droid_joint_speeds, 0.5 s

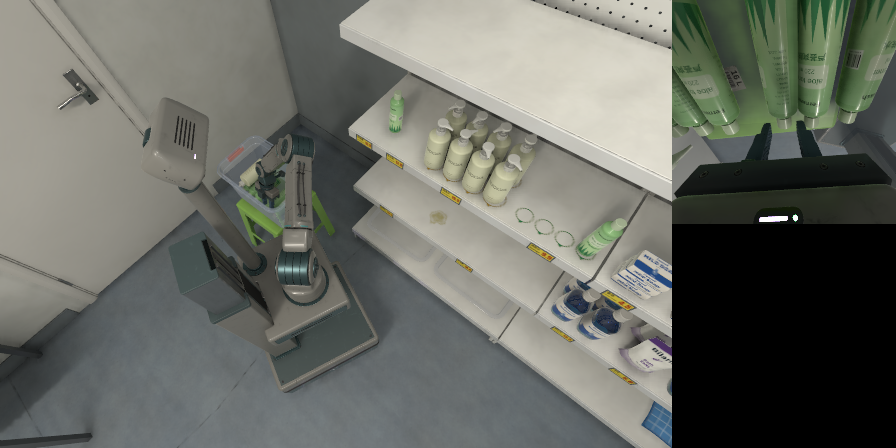R joints -60 69 35 93 -31 38 -100, 51 505 513, -27 -12 -95, 41 -91 0, 35. Torso joints 328. Base. Camera 83 -446 1890, 13 45 -88, 90 -43 -9

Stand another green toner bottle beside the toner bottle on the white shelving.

[-0.07, 0.11, -0.07, -0.02, -0.06, -0.13, 0.04, 0.68, 0.000, 0.000, 0.000, 0.000]
